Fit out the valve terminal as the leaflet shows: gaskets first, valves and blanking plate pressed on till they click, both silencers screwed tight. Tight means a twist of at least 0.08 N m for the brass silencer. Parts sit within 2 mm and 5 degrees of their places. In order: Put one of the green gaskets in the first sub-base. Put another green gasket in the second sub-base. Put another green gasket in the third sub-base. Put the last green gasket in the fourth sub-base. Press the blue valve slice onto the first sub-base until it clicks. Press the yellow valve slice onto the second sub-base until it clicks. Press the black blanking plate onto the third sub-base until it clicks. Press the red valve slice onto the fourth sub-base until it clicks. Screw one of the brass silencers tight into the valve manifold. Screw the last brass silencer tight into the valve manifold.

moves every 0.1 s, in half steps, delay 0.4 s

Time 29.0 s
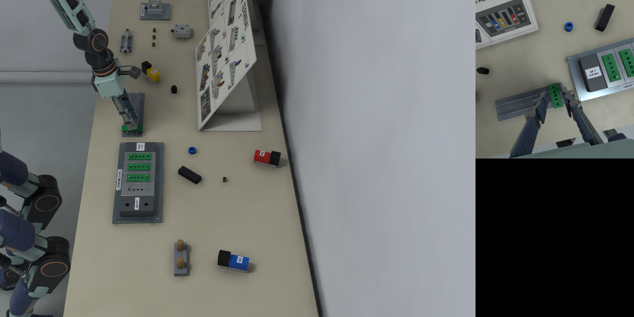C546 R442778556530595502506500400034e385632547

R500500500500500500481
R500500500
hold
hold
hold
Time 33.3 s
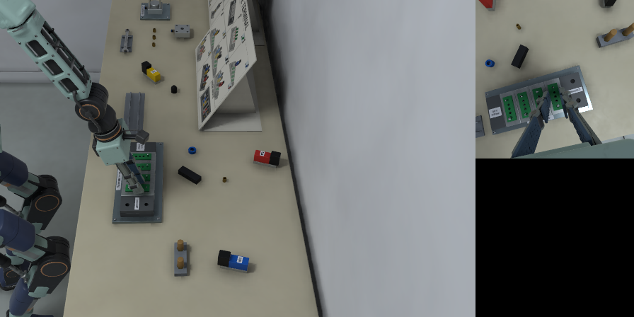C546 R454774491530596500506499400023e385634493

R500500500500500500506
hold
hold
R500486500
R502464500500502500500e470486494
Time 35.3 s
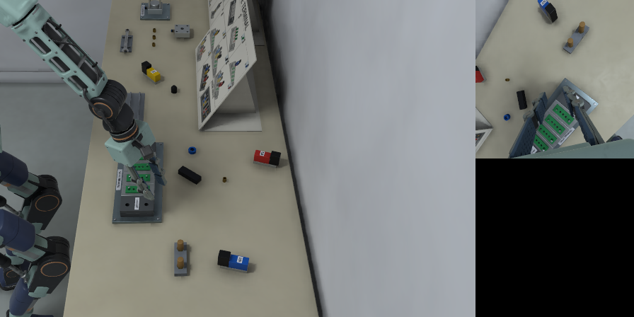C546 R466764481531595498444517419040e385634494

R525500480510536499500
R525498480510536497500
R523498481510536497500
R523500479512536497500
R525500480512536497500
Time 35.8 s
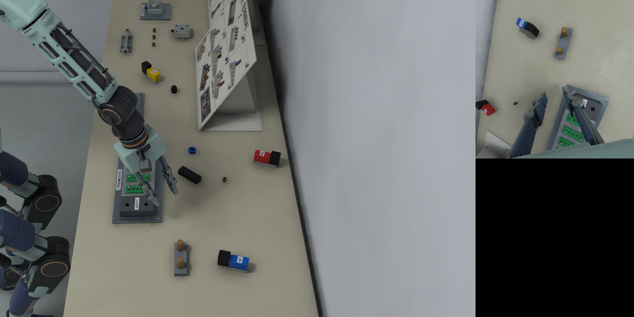C546 R473764476531595497420525445040e389637494

R525498480510536497500
R525498482510534497500
R525500480510534497500
R523500479510536497500
R523500483512536497500
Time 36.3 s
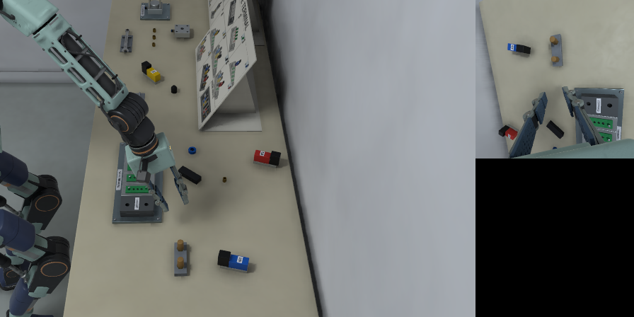C546 R480764470533594496407531481040e395641495

R525498480512536497500
R525498478512536497500e514514497
R525500480512536497500e514514497
R523500481510536495500e516514499
R525500480510536495500e516514503
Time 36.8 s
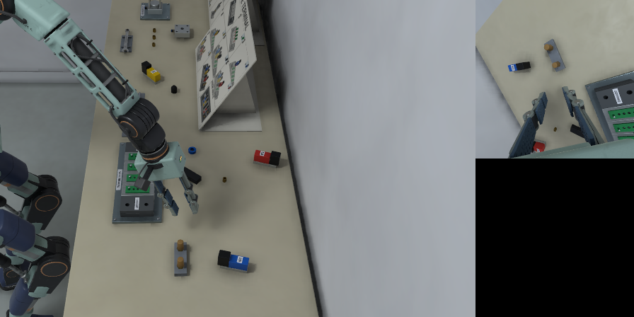C546 R486763464533594495407534516040e400644496

R525498480512536495500
R525498480512534497500
R523500481512534497500
R525500480512536495500
R523500481512536495500
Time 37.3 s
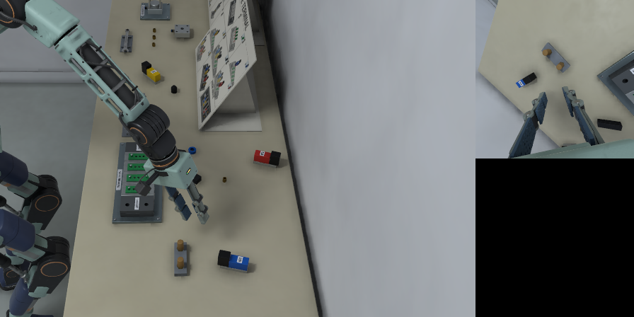C546 R492763460534594494418533546040e403648496

R525498480512534497500
R523498481512534497500
R525500480512534495500
R525500482512536495500
R525498480512536495500
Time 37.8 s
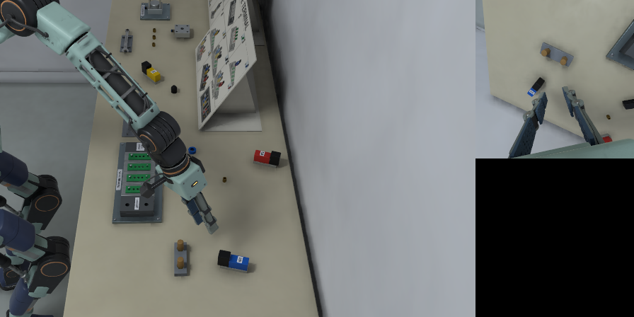C546 R499763454535593493441527576040e409654497

R523498481512534495500
R525498478512536495500
R525500480512536495500
R525500482512534495500
R525500480512534495500
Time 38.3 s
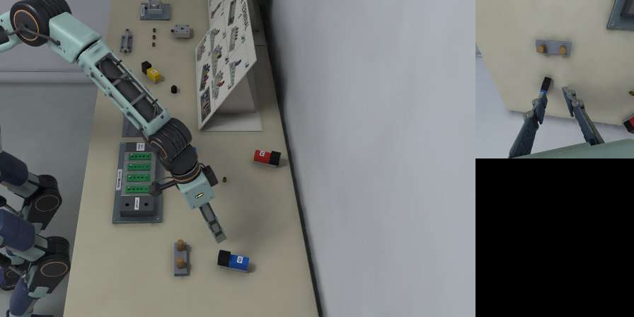C546 R506762449536593492470519594040e414660497

R525500480514536495500
R523504481514536495500
R523510479512534495500
R519520483510528495500
R513532489506518498500
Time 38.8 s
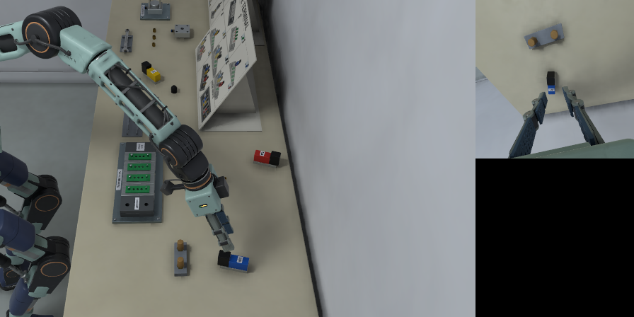C546 R512762444537592491500510600040e418666496

R506530496504510498500
R504516498
hold
hold
hold
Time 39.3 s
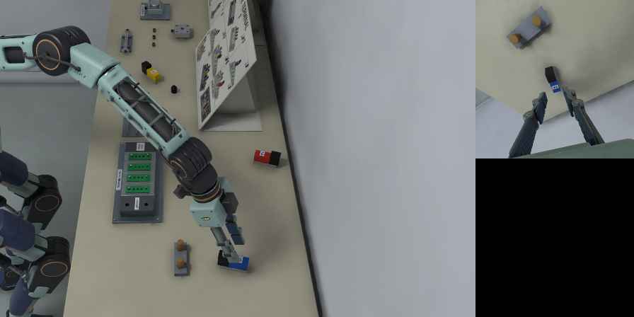C546 R517768440538592491526499597040e422676494

R504508502498494500500
R506516502498490500500
R506528502500490500500
R504534500
R502536500
R500530500
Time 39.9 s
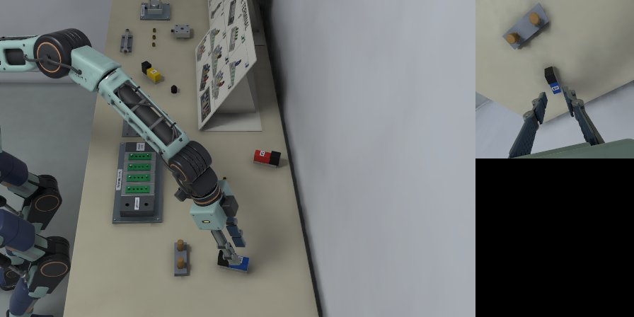C546 R517769440538592491524500597040e422677494

R500516500
hold
hold
R500500500500500500460
hold
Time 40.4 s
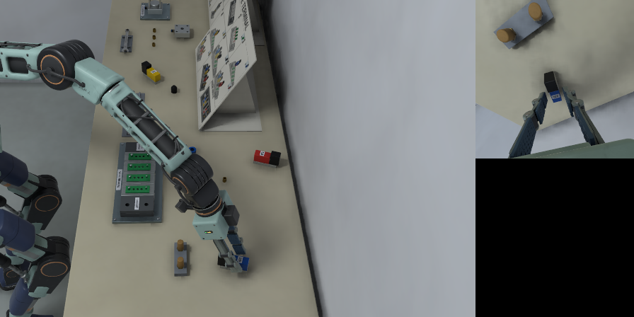C546 R518778440538592492520500598040e423683492

hold
hold
hold
hold
hold
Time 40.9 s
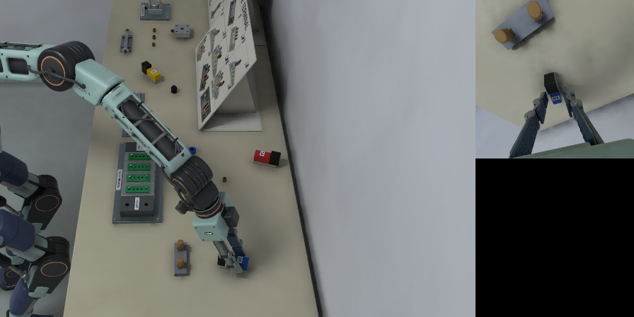C546 R518778440539592492520500598031e423683491

hold
R500474500
R498450500500498500500
R494432506496492502500
R489436515494486506500
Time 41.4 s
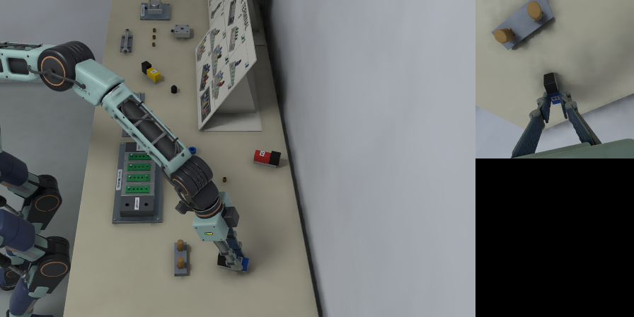C546 R518778440539592492520500598021e423683492

R485454523491476509500
R478478527489468511500
R474494530489466513500
R474496532489466513500
R474498534489466513500
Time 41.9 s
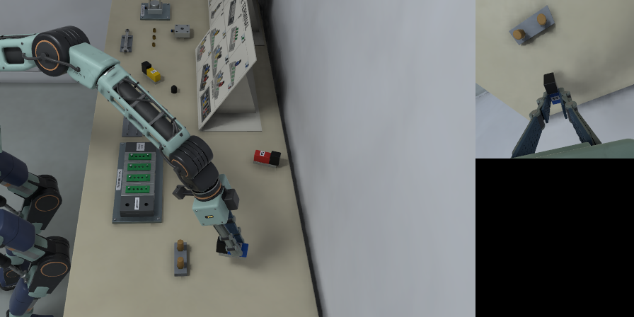C546 R516763443536593492509505599021e421673495

R476498532491464511500
R474500530491464513500
R476498530491464513500
R474498534491464513500
R474496532493466510500
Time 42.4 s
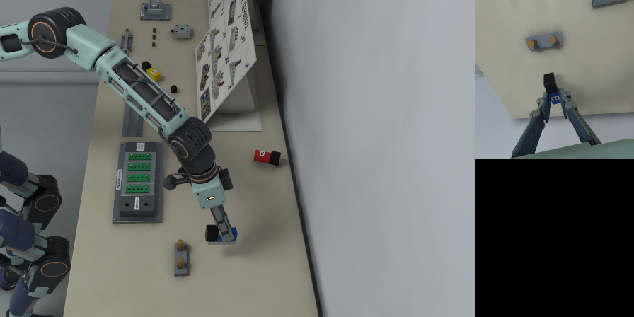C546 R509762451529596493476514596021e419667500

R474498530493466510500
R476498530493464512500
R476498532495464512500
R476498530495464512500e490484503
R474498530495464512500e490484503
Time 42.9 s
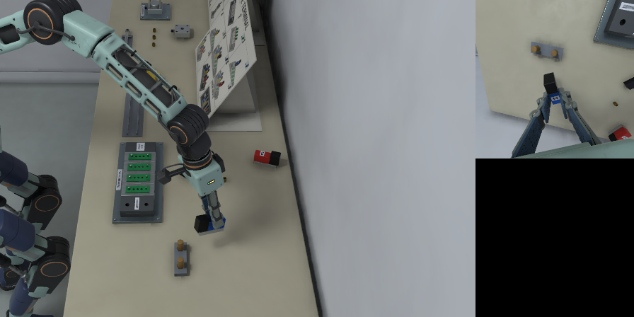C546 R502762459521598493445518581021e417661504

R474498530497464512500e493488508
R474498532497464510500e493486510
R474496532497464510500
R474498532497464512500
R476498532499462512500
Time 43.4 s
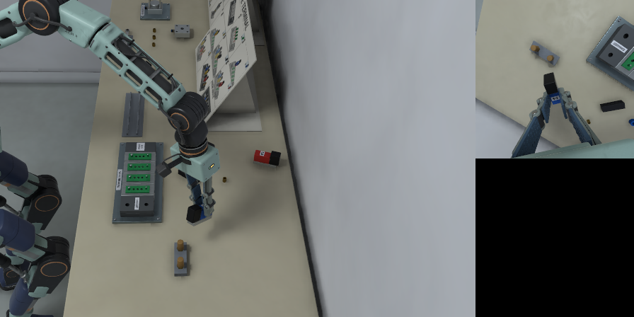C546 R496762467512599493419514557021e415657506

R474498532499464512500
R474496530499464510500
R476496530501464510500
R476498530501464512500
R474500532501462512500
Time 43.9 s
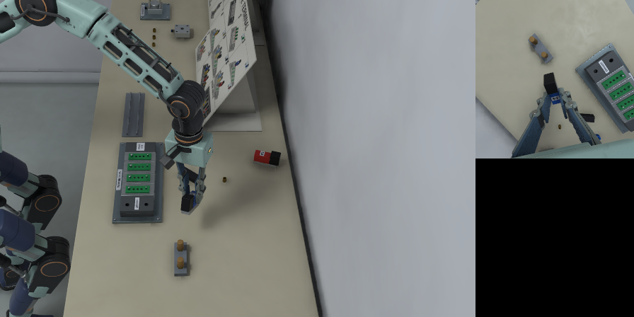C546 R490761475505600494404506528021e413654508

R474498532503462512500
R474496532503464512500
R474498530503464512500
R474498532505464512500
R476498530505464510500
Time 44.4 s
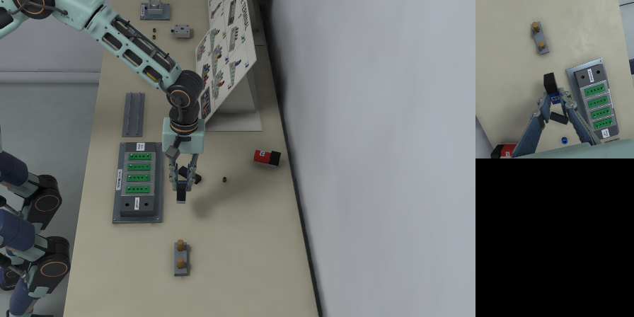C546 R483761484497600494400497494021e411651510

R476498530505464510500
R474496532505464512500
R474496532507464512500
R474498530507464510500
R474498530507464510500
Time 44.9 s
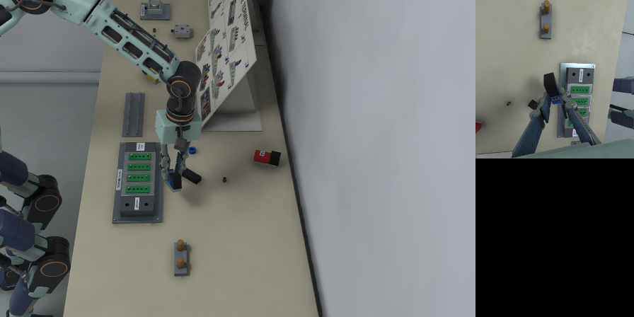C546 R476760492489599495409488461021e409649512

R476498532509464511500
R476498532509464511500
R474498530509466511500
R474496532511466509500
R476496530511464509500
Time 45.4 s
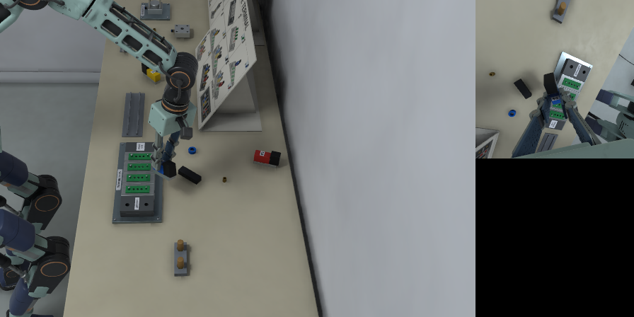C546 R469760501480598495432483429021e408647513

R474498530511464511500
R474498530511466511500e500500494
R474498532513466509500e500500492
R474498532513466509500
R474498532513464511500
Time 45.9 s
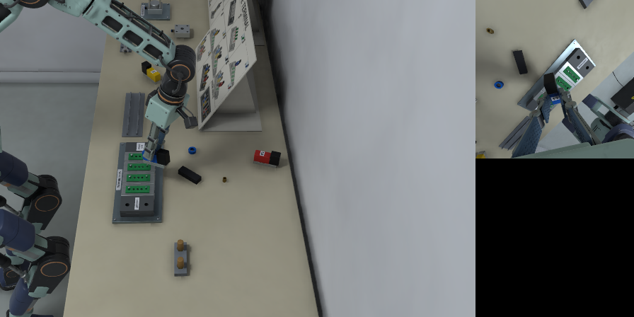C546 R462759509472596496461485409021e407646513

R476500530513466511500
R478510527515470509500
R481522523512474507500
R487532515508484505500
R494536506
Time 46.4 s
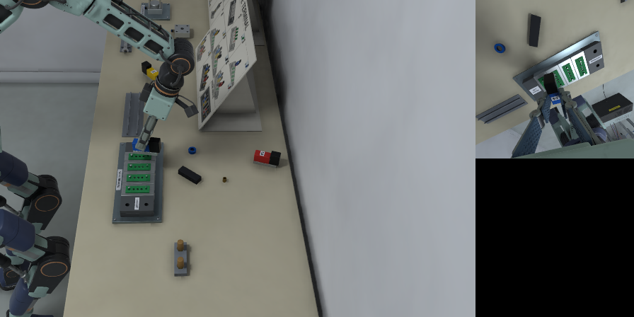C546 R455759518464593496493493400021e407646513

R498524502500498500500
R500510500
hold
hold
hold
